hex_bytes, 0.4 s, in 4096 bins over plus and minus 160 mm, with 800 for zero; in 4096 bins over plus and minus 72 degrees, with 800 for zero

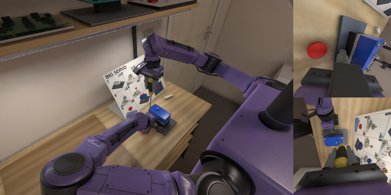R 25 417 521, 0 100 0, -83 0 56, 30. L 48 634 459, 42 77 47, 52 -64 57, 0. Base. Camera 1523, 0 68 73, 100 -1 0

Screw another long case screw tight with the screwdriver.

7F77F487E7FE7FF828C85800800800800800800FFF800800800
